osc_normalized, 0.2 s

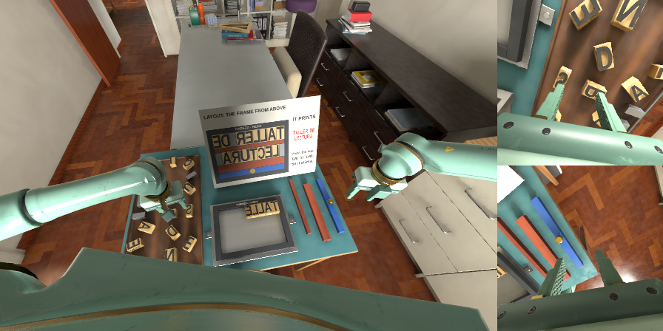R 404 -299 130, 0 0 -100, 0 -100 0, 50. L 309 286 68, 1 0 -100, -46 89 0, 53. Base. Camera 114 10 654, 56 8 -83, 13 -99 0

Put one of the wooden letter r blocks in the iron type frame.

[0.000, 0.000, 0.000, 0.000, 0.000, 0.000, 0.10, -0.021, 0.136, -0.011, -0.004, 0.012, -0.208, 0.04, 0.000, 0.000, 0.000]
